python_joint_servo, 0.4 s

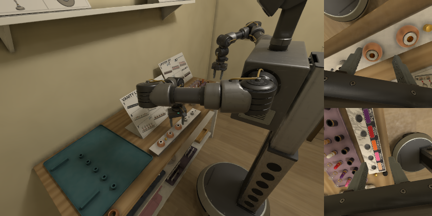R joints 116 68 -121 130 -78 3 63, 373 -422 181, 0 0 -100, -100 4 0, 45. L joints 85 22 -105 114 -77 -11 -43, 433 146 73, 0 0 -100, 70 72 0, 65. Torso joints 767. Base. Camera 65 755 722, 50 -63 -59, -81 -58 -7
right.servo_j([2.026, 1.184, -2.117, 2.277, -1.369, 0.047, 1.092])
right.gripper.move(0.045)
left.servo_j([1.491, 0.379, -1.824, 1.987, -1.342, -0.185, -0.746])
left.gripper.move(0.065)
torso.move(0.767)
base.move(0.000, 0.000, 0.000)

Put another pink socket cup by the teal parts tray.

left.servo_j([1.475, 0.333, -1.825, 1.951, -1.340, -0.192, -0.744])
